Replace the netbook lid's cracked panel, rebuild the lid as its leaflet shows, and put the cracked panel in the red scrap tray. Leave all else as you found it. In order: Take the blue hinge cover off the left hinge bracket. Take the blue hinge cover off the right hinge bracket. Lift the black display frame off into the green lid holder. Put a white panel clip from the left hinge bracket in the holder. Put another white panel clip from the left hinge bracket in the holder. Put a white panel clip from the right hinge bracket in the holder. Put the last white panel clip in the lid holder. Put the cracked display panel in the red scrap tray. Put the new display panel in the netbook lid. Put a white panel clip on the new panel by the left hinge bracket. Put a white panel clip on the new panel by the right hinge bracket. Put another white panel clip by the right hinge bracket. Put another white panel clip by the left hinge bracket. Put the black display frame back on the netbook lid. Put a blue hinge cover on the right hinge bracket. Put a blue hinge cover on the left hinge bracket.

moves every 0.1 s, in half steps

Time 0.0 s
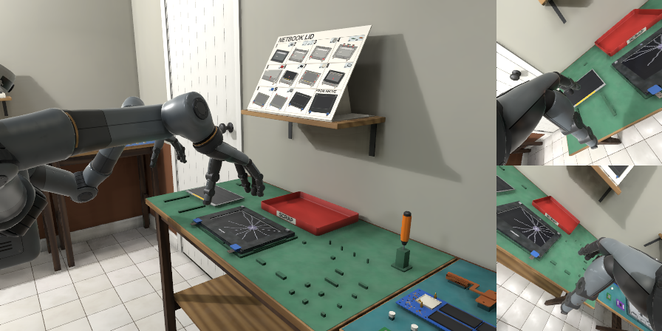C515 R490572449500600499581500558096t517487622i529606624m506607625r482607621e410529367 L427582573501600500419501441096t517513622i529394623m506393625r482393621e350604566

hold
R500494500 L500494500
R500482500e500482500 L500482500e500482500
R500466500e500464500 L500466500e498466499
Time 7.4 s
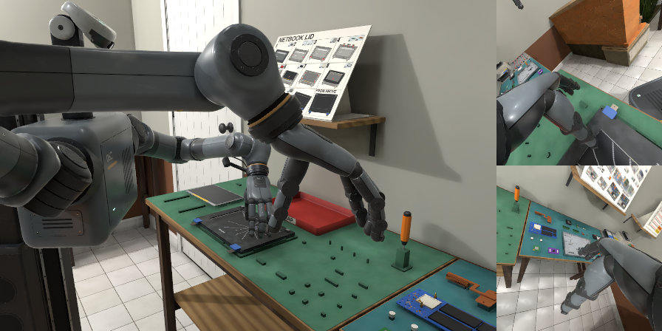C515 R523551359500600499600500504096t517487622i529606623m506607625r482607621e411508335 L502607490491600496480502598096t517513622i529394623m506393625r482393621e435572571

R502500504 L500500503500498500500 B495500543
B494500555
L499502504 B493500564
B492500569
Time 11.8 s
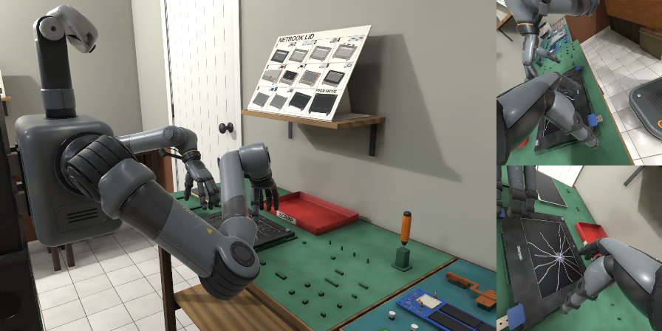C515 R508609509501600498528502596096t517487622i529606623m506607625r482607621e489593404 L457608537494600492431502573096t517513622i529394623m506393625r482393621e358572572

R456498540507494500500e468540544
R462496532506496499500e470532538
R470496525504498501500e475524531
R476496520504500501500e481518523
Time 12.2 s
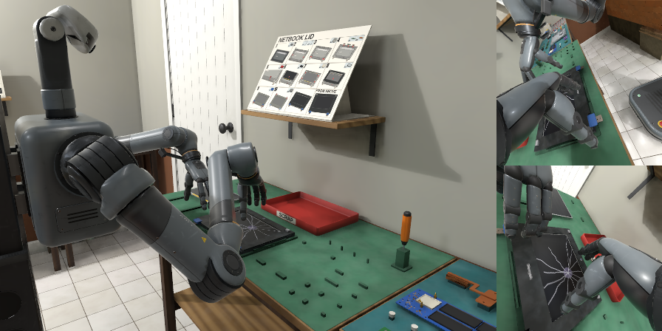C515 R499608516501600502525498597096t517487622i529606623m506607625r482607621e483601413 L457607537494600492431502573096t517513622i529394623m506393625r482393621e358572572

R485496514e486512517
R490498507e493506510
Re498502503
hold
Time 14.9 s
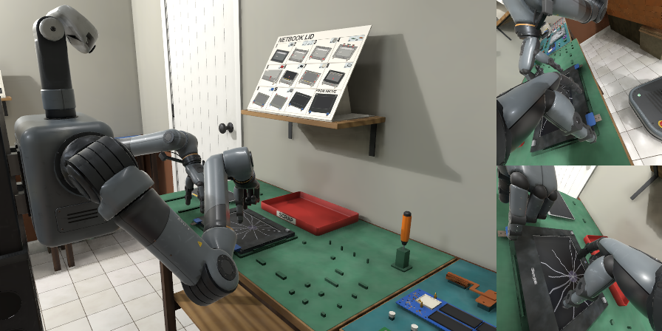C515 R497613518501600503526497597054t517496624i528590624m506544575r487540567e480604413 L458612537494600492432502573054t517504624i528410624m506456575r487460567e358574571

R500554497t500509496i499489486 L504542498t500491496i499511486
R500542497t500510491i499489487 L502534497t500490491i499511487
R498526499t500513486i499490492 L501520498t500488486i499510492
R500510500t500512487i500497497 L500508500t500488487i500503497
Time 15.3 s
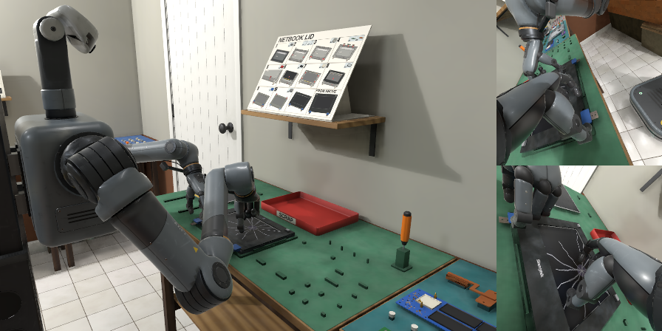C515 R497622518500600502525498597034t517509616i527576609m506544575r487540567e477606410 L458619536495600492431502572034t517491616i527424609m506456575r487460567e358577570

R500502500t500511492i500496500 Lt500489492i500504500
Rt500503501i499494498m500500499r500500499 Lt500497501i499506498m500500499r500500499
Rt500499499i500498500m500500499r500501500 Lt500501499i500502500m500500499r500499500
R500504500t500502499m500501500 L499504502500500497500t500498499m500499500
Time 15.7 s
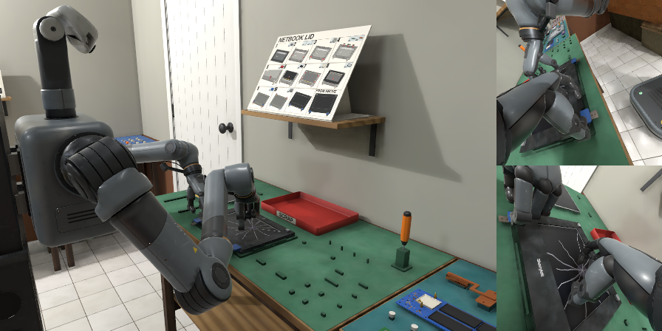C515 R497623518500600502525498597023t517517610i526570608m506544575r487540566e477606410 L459619536495600493431502572024t517483610i526430608m506456575r487460566e358577570

R500512500500502500500t501509496i500495499m500500499r500500499 L495512506t501491496i500505499m500500499r500500499
R500522500t500498499i500501500m500500501r500499500 L494518508t500501499i500499500m500500501r500501500
R500526500t500500499i500501500 L494522508500498500500t500500499i500499500
R500526500m500500501r500500501 L496522505m500500501r500500501
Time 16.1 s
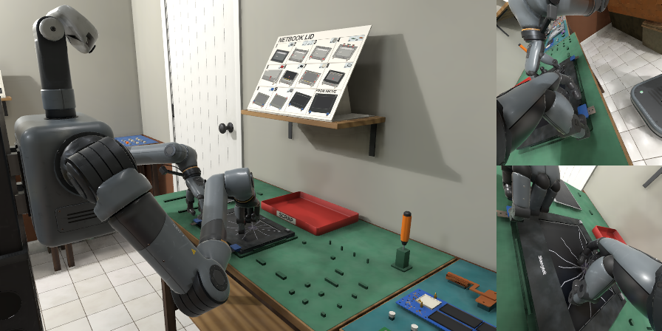C515 R497627518500600502526498597022t517519608i526571608m506544575r487540567e476607409 L458623538496600492431503572021t517481608i526429608m506456575r487460566e356578569

R498520499t500501500 L499516502t500499500
R498512499 L500510500
hold
hold
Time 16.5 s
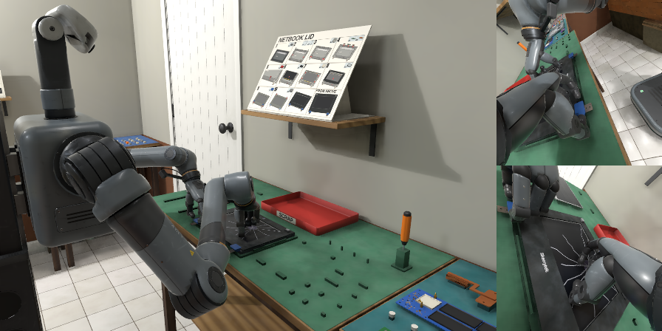C515 R497629518501600502526498597021t517521606i526572609m506544575r487540567e475607409 L457625538496600492430503572021t518480608i526428609m506456575r487460567e356578568

Rt500499502
hold
R500510500 L502502501t500495500i500505500
R500514500t500499502
L502502501
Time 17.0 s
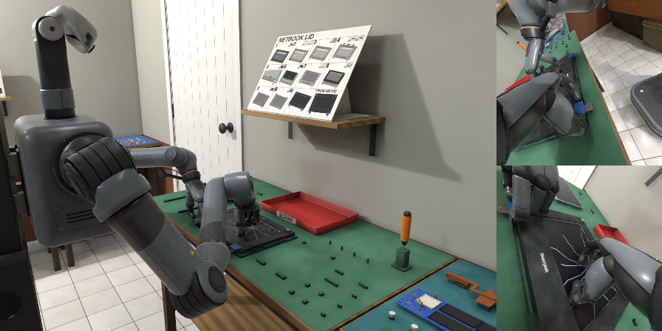C515 R497629518501600502526498597021t517521607i526572609m506544575r487540567e475607409 L457625538496600492430503572015t518476608i526432609m506456575r487460567e356578568

Li500505500
Lt500503500i500504500
Rt501499503 Li500504500
Lt500500499i500501500
Lt500494499i499505498m500500497r500500498
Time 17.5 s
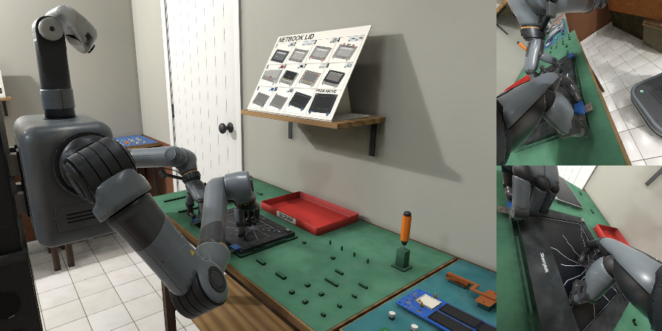C515 R497629518500600502525498597021t517521607i526572609m506544575r487540567e475607409 L457625538496600492430503572015t517478607i526436609m506456575r487460567e356578568

Rt500498503 Lt501489497i500508496r500500497
Lt501489497i499510495m500500497r500500497
Lt501488496i499512494m500500497r500500497
Rt501498503 L502500501m500500497r500500497
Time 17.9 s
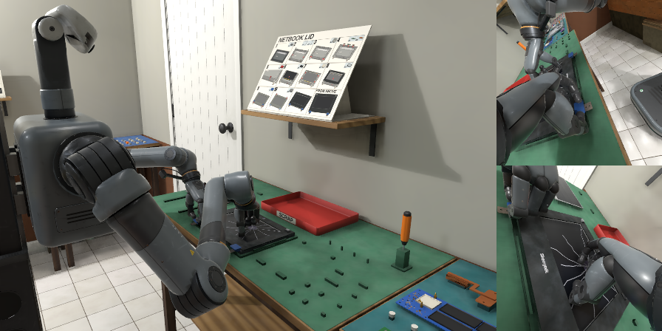C515 R497628518501600502525498597021t517520607i526572609m506544575r487540567e475607409 L457626539496600493430502572006t518472607i525443605m506456572r487460564e356578568

L504496498t501489497i500505499m500500497r500500497
R503502500 L503502500500500500500t501489497i500503501m500500497r500500497
Lm500500497r500500497
Lt501489496i500503499m500500497
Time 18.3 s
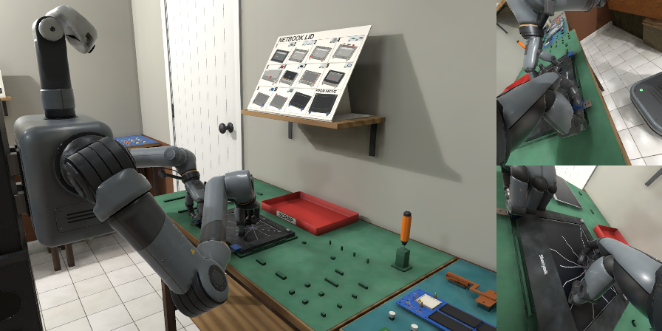C515 R497628518500600502525498597022t517519609i526572609m506544575r487540567e476607410 L457626540496600493430502571000t518468606i524449605m506456568r487460560e355578568

Rt501500501 Lt501489496i500504499m500500497r500499497
Rt501500500 Lt501489496i500505499m500500497
Lt501489496
Rt501500500 Lt501489496m500499498r500499499
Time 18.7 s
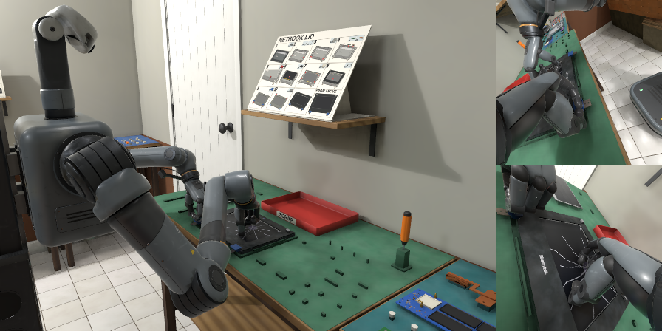C515 R497628518500600502525498597022t517519609i526572609m506544575r487540567e475607409 L456626540496600493430502571000t518466607i524453604m506456564r487459557e355578568

Rt501500500 Lr500498499
L503500500500500500500
Rt501500500
Lt501487495i500504499
hold
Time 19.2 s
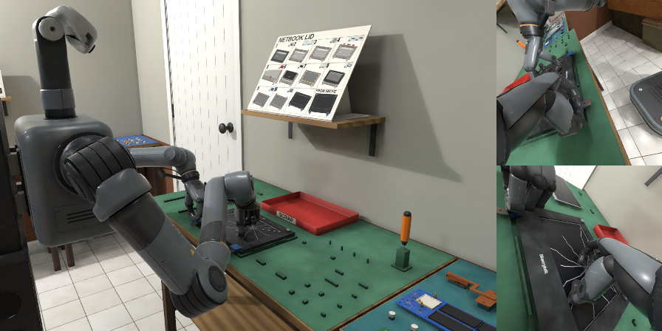C515 R497628518500600502526498597021t518520608i526572609m506544575r487540567e475607409 L456626540496600493430502572000t518465607i524453605m506455563r486457556e355578568

R500502500t499500500 L505500496t501488495
Lt500495498i500497500m500501503r500501502
Lt500506500i501485503m500502507r500503506
Lt500514501i502481503m500501507r500502506
Lt500514501i502479503m500501508r500502507
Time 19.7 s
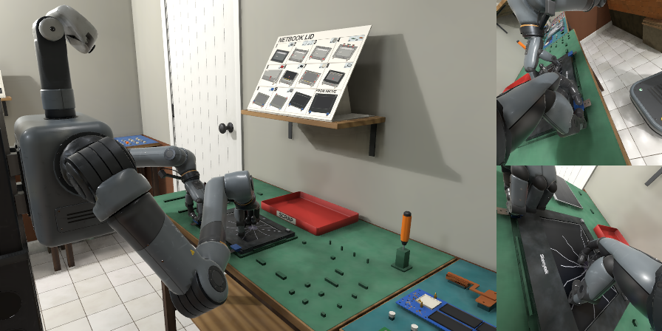C515 R497628518500600502526498597021t518520608i526572609m506544575r487540567e475607409 L457626540496600493430502572003t518469607i525442608m506457569r487459561e355578568

R502502501 Lt500512501i502483501m500499506r500500506
Rt499500499 Lt499505500i501487501
Lt500502499i501491500
R500502500 Li500497500
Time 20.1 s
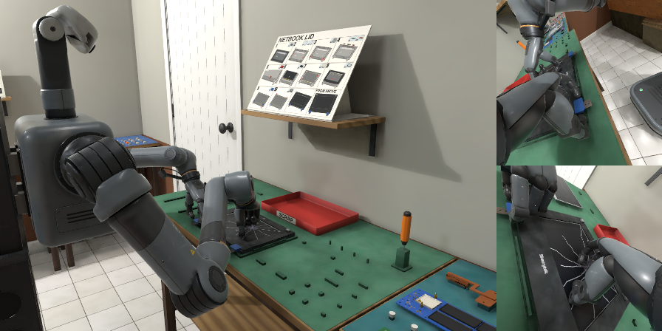C515 R497628518500600502526498597021t517520607i526572609m506544575r487540567e475607409 L457626540496600493430502572023t517480608i527424609m506456575r487459567e355578568

L501498498i500503500
Rt500500501 L504494495
L502492497
L501490498i500502500
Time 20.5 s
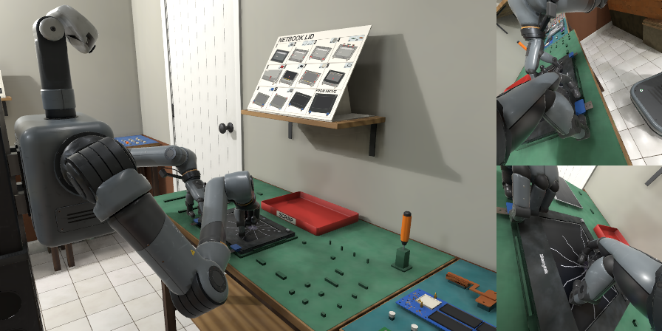C515 R497628518500600502526498597021t517521607i526572609m506544575r487540567e475607409 L457625539496600493430502572022t517480607i526427609m506456575r487459567e356578569

L505486494
Rt501499501 L508482489
L511478485
L509478487499500502500
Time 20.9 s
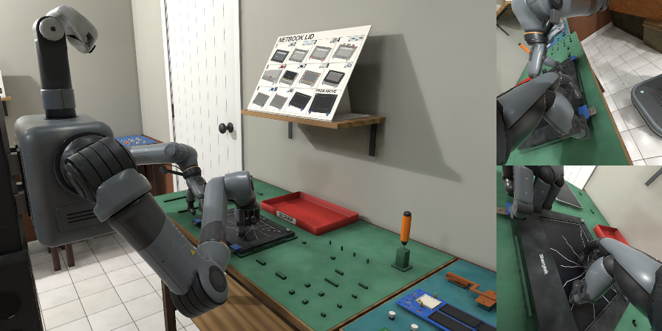C515 R497628518500600502525498597021t517520608i526572609m506544575r487540567e475607409 L459621537496600493430502572022t517480607i526428609m506456575r487459567e357577569

L506488492
hold
hold
hold
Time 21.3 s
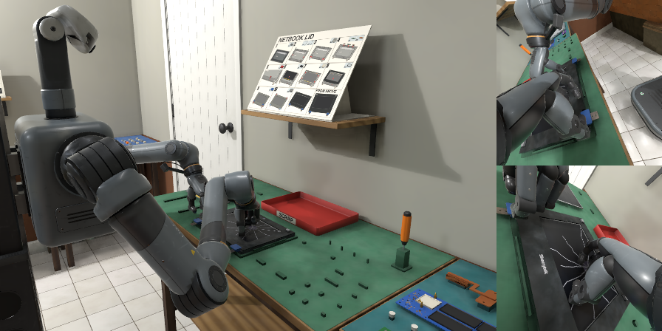C515 R497628518500600502525498597021t517520608i526572609m506544575r487540567e475607410 L459619536495600492430502572022t517480607i526428609m506456575r487459567e359577569

R501502498 L496508505
R501504498 L493516510498502499500
L493520510
L494522508501500498500
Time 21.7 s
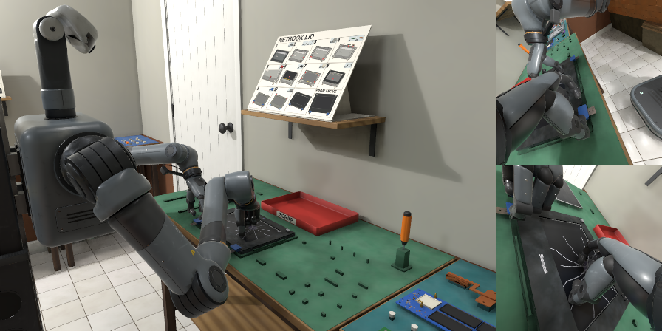C515 R497628518500600502525498597021t518521608i526572609m506544575r487540567e475607409 L458623538496600492431503572022t517480607i526428609m506456575r487459567e357578569

R500506500 L496522505
L499516502
Rt500498501
hold
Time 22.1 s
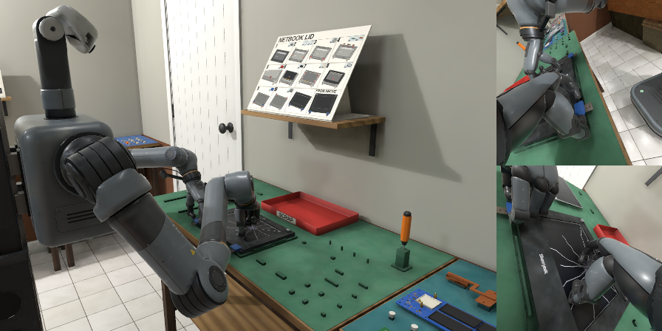C515 R497628518500600502525498597021t517520607i526572609m506544575r487540567e475607409 L458626538496600492431503572022t517480607i526428609m506456575r487459567e356579568

hold
R500510500 L500502500t500496500i500505500
R500514500
L502502501
Lt500497500i500505500
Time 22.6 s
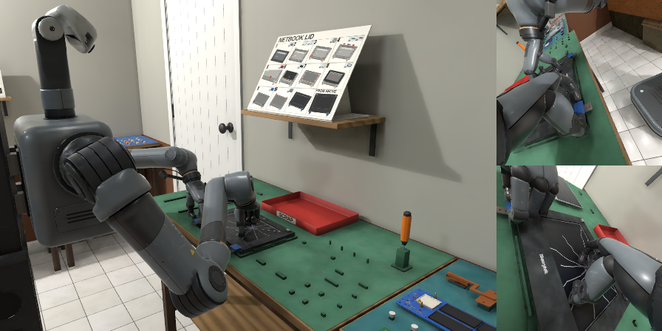C515 R497629518501600502525498597021t517520607i526572609m506544575r487540567e475607410 L458626538496600492431503572016t518476607i526433609m506456575r487459567e356579568

L502502501i500505500
Lt500503500
Rt500499502
Lt500497499i500503498m500500499r500500499
Lt501491498i500507497m500500497r500500497
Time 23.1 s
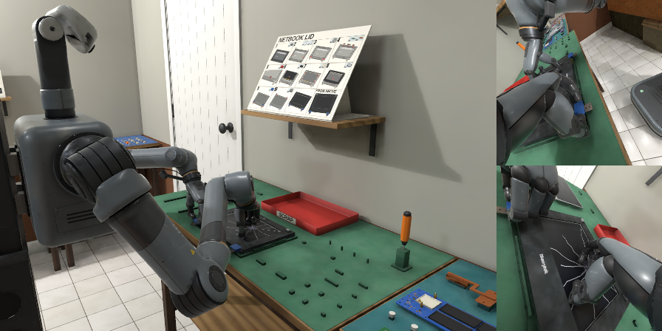C515 R497629518500600502525498597021t517520607i526572609m506544575r487540567e475607410 L458626538496600492431503572015t518478607i525436609m506456575r487459567e356579568

Rt500499503 Lt501487497i499510495
L502498501t500490497i499510495m500500497r500500497
R501514498 L502498501t501490497m500500497r500500497
L502496501i499511494m500500497r500500497
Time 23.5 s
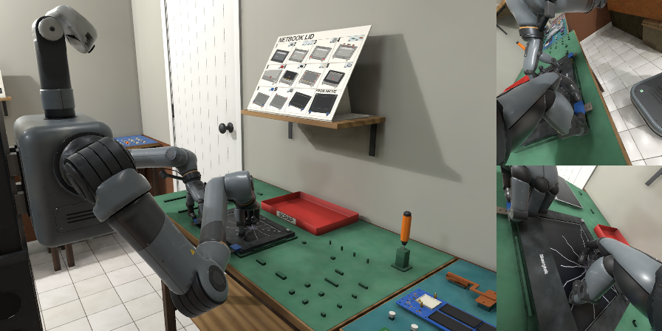C515 R497628518500600502525498597021t517520607i526572609m506544575r487540567e475607410 L458626538496600492431503572013t517475608i526435609m506456571r487459563e356579568

L503492500t501490496m500500497r500500497
L503488500m500500497r500500497
Rt500498502 L500484503t501488495i499514493m500500497
L492486511m500500497r500499497
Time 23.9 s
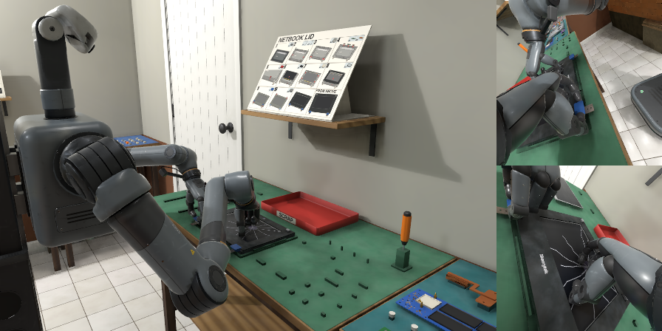C515 R497628518500600502525498597021t517521607i526572609m506544575r487540567e475607410 L458623538496600493431503572013t517475608i526435609m506456567r487459559e356578569

R501512498500498500500 L482488524
R500494497500492500500t500498503 L467494545m500500497
R499476494500486503500 L454500563m500499498r500499499
R495466479500476503500t500499501 L453510562
